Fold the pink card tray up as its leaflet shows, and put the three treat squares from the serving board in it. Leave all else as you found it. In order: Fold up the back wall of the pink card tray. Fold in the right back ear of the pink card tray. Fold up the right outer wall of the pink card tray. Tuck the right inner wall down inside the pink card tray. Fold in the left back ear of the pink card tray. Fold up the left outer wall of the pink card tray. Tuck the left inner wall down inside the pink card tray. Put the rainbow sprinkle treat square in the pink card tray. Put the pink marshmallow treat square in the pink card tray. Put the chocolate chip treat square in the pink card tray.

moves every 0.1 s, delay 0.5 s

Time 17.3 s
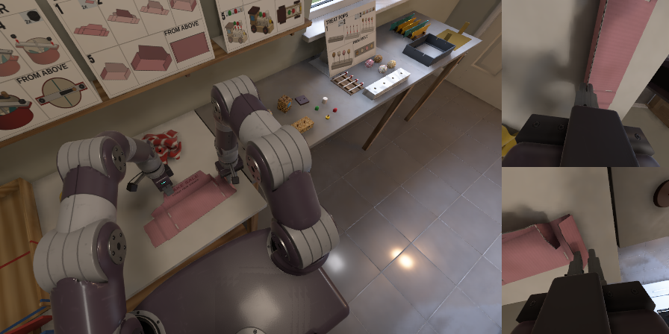C558 R476701365500600500588500548008e488579343 L419695347509599489562486423001e423586309

R488507490
R492509493
R495509495
R497505497
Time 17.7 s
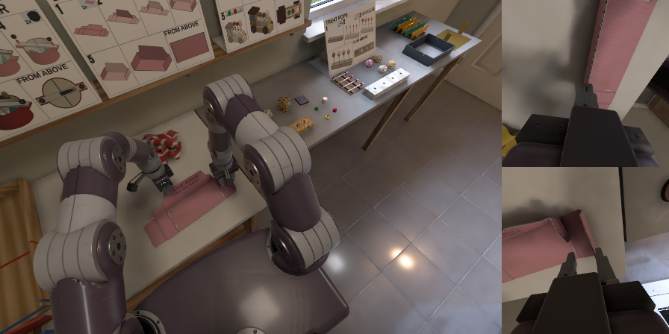C558 R471699361501600500588499548038e484577340 L419695347509599489562486423001e423586309

hold
hold
hold
hold
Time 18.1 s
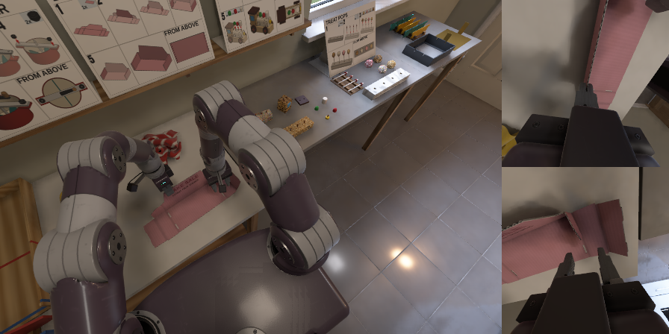C558 R466702357501600500588499548046e480579338 L419695347509599489562486423001e423586309

hold
R501500499
hold
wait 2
R509489506
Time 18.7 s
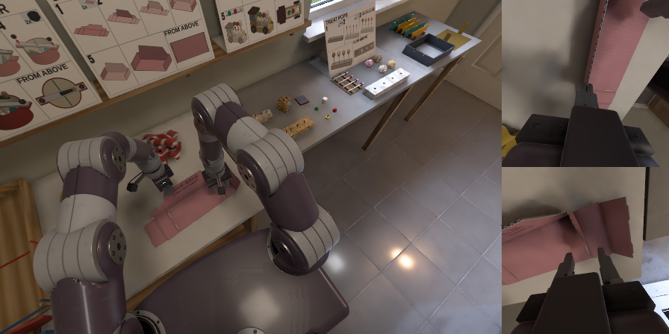C558 R465703357500600500588499548046e479580338 L419695347509599489562486423001e423586309

R518481514
R527485523
R534492528
R538497530500500500500
R539500530
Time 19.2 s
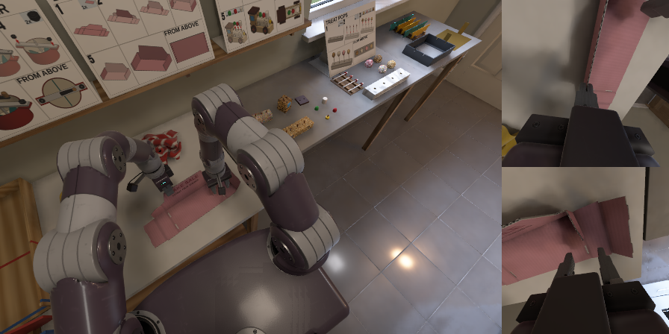C558 R466703357501600500588499548046e479581338 L419695347509599489562486423001e423586309

R535509526
R529519521
R516528512
R501531502
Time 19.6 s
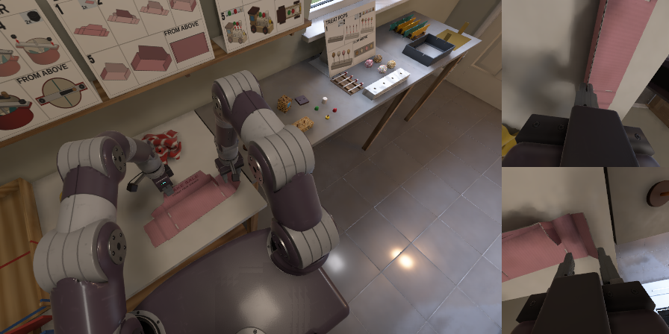C558 R479698367500600500588500548046e489576342 L419695347509599489562486423001e423586309

R491522494
R486509489
R484499487
R485493488
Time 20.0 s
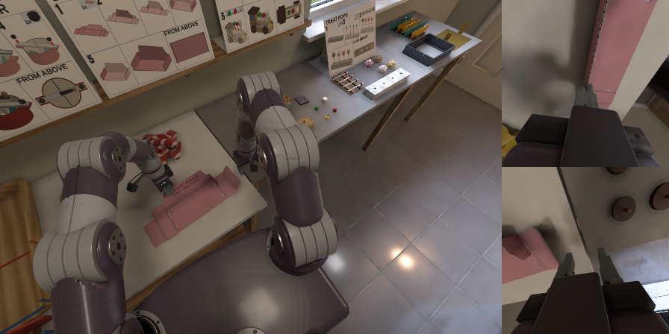C558 R492704378499600499588501548046e500581350 L418695347509599489562486423001e423586309

R486492488
R486492488
R487490491
R489489491
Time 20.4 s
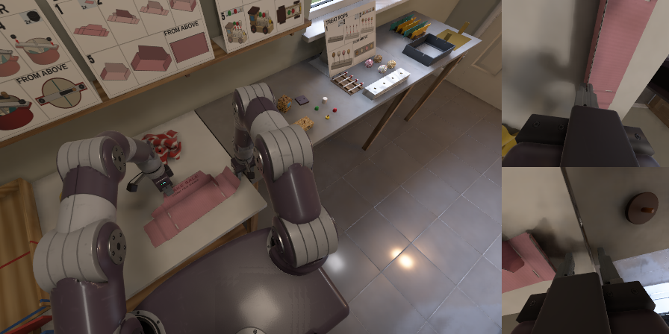C558 R489712375500600500588500548046e498589351 L419695347509599489562486423001e423586309

R488489491
R486491489
R486495488
R486499488
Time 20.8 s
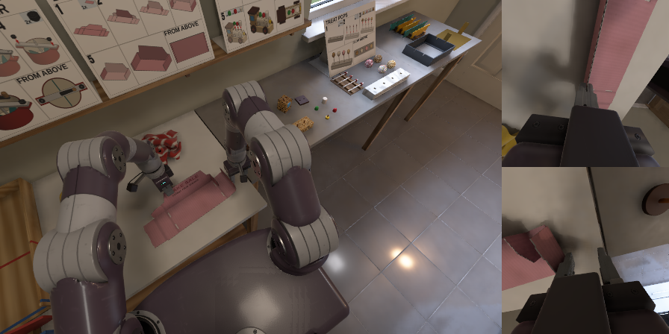C558 R482708370500600500588500548046e493586348 L419695347509599489562486423001e423586309

R489501491
R493503494
R496505497
R498505499
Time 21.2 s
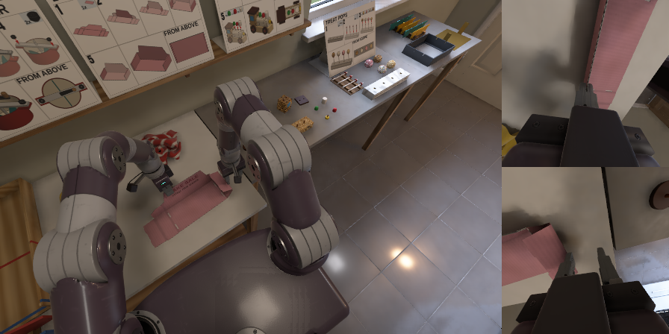C557 R477703367500600500588500548045e489581345 L418695347509599489562486423001e423586309

hold
hold
hold
hold
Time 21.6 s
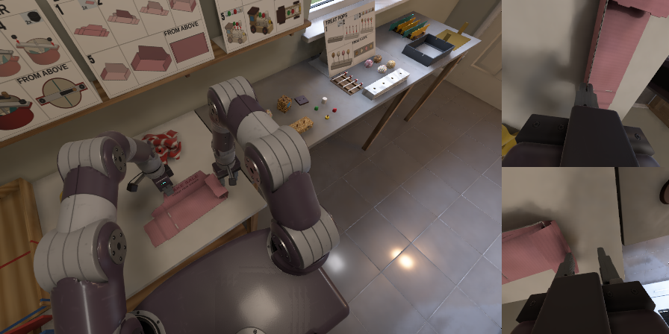C557 R473701364500600500588500548045e486579343 L418695348509599489562486423001e423586310

R497502497
R494499494
R492499493
R491501492
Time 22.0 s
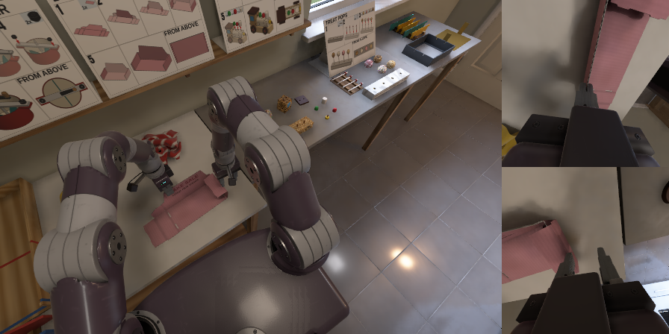C557 R473701364499600499588501548045e486579343 L418695348509599489562486423001e423586310

R491504491
R491506492500500500496
R492507492
R492507492
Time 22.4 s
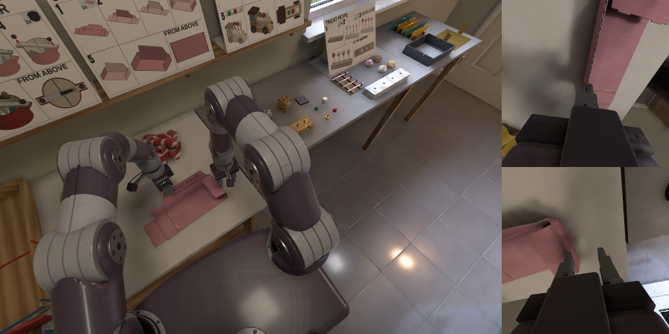C557 R471701362500600500588500548046e485578341 L419695347509599489562486423001e423586309

R495506493
R497504496
hold
hold
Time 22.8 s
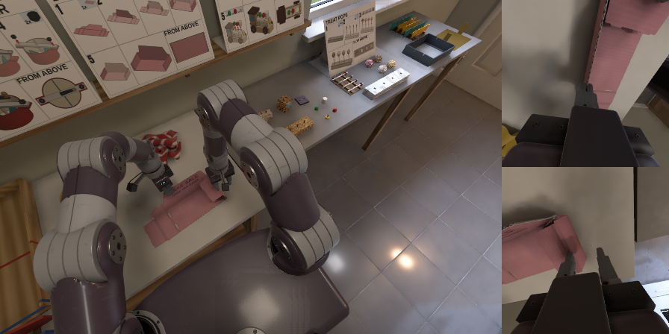C557 R467702359500600500588500548040e482579339 L418695347509599489562486423001e423586309

hold
hold
R502499499500500500505
R504494500
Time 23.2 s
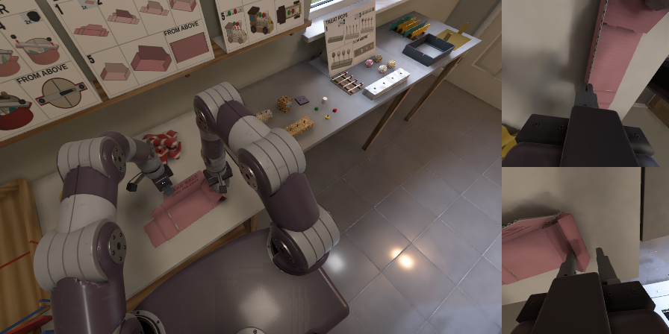C558 R466703357500600500588500548040e480580338 L418695347509599489562485423001e423586309

R505492502
R505491504
R504493503
R503496502
hold
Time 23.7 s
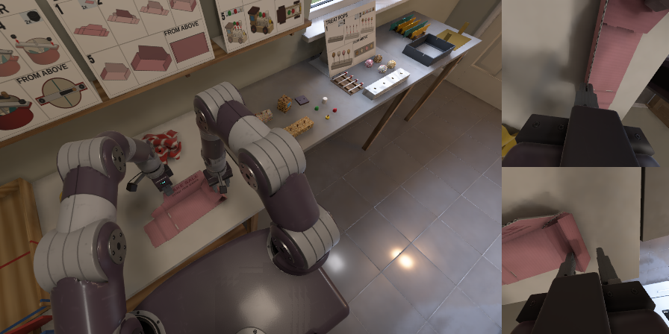C558 R466702357500600500588500548045e481579338 L419695347510599488562485423001e423586309

hold
R500500500
hold
hold
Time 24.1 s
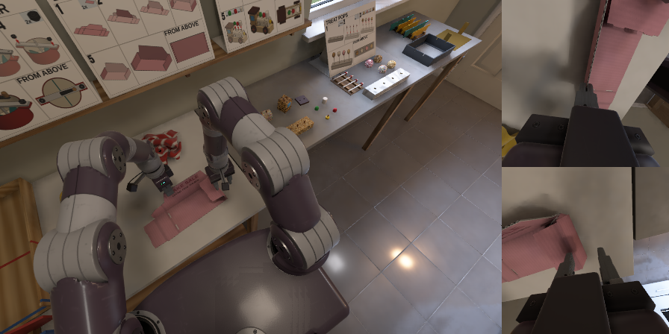C558 R468699359500600500588500548046e483577338 L419695347510599488562485423001e423586309

hold
R499500498 L503505497504499503500
R497500496500499500500 L505505495507499506500
R496501495 L505504494507500506500
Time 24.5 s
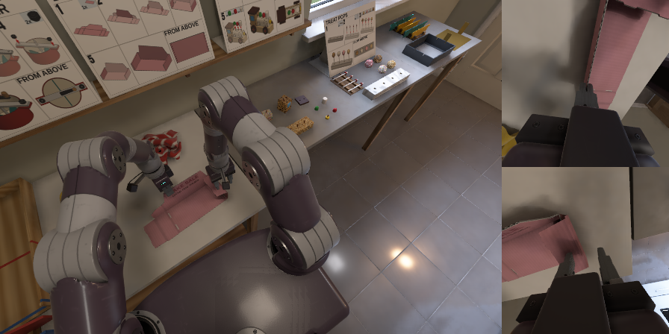C557 R469699359500600500588500548045e483577338 L419695347509599489562485423001e423586309

R495502495 L505504494506500505500
R495504496 L504504496504500503500
R496506497500500500503
R498507498500500500503
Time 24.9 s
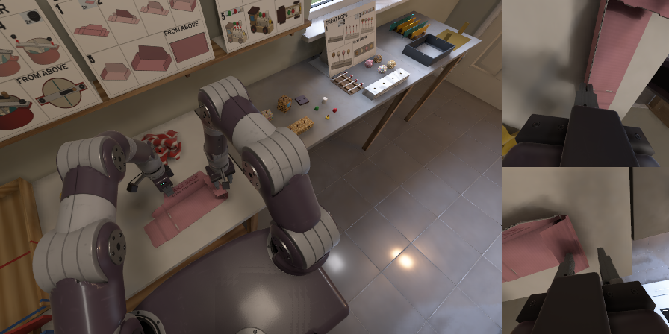C557 R468699359500600500588500548045e483577338 L419695347508599491562488423001e424584309

R500507499500500500496
R501505500
hold
hold
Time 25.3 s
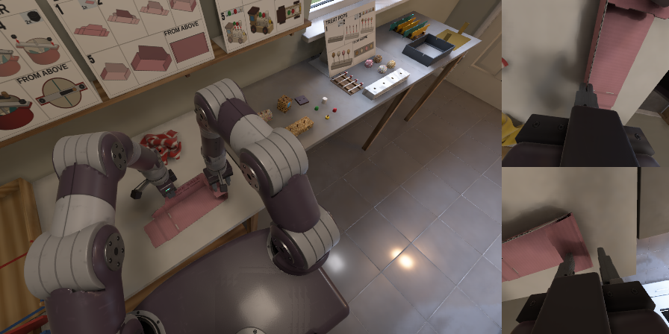C557 R466700357500600500587500549045e481578338 L420695345500600500563500422001e427579307

hold
hold
hold
R499499498500495500487
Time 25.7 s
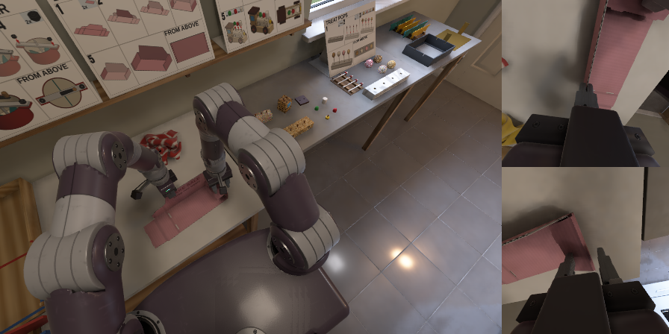C557 R466703357500600500587500549044e480580338 L421695345500600500563500422001e427579307

R498500497500491500474
R499501498500489500500
R499503499500489500495
R500505499
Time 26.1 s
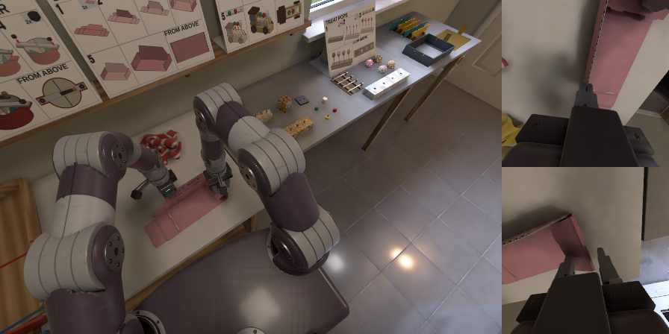C557 R466703357500600500587500549044e480580338 L421695345500600500563500422001e427579307

R500506499
R502506501500500500500
R504504503
R505503504
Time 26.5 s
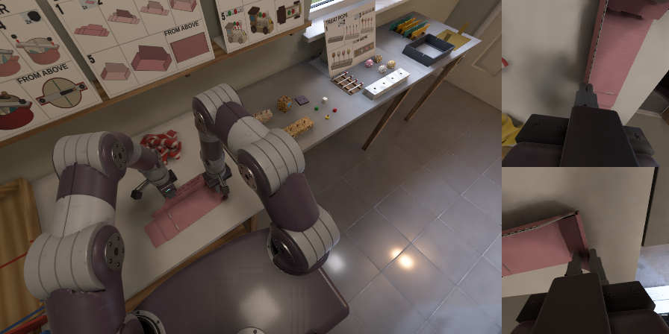C557 R465703356500600500580500560015e480580338 L421695345500600500563500422001e427579307

R505502504500500500500
R504503503
R503505501
R503507501
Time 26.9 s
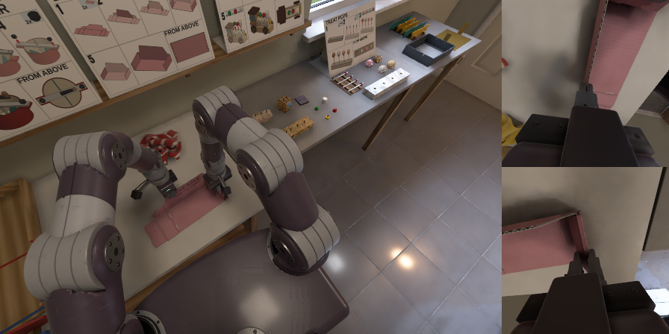C557 R466706357500600500578500563014e479582338 L421695345500600500563500422001e427579307

R503508501
R503508501
R502508501
R500506498 L500504499500500500500
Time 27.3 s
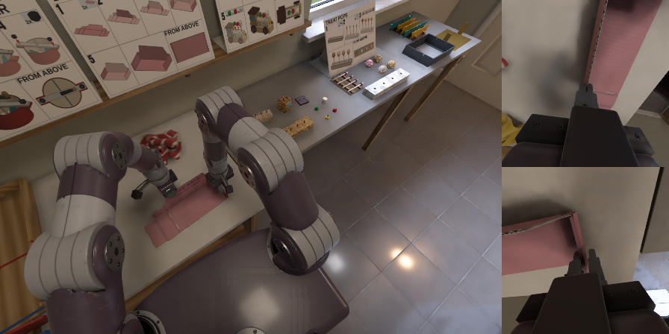C557 R467707358500600500578500563015e480583340 L421695345500600500563500422001e427579307

R497505497
R498504497
hold
hold
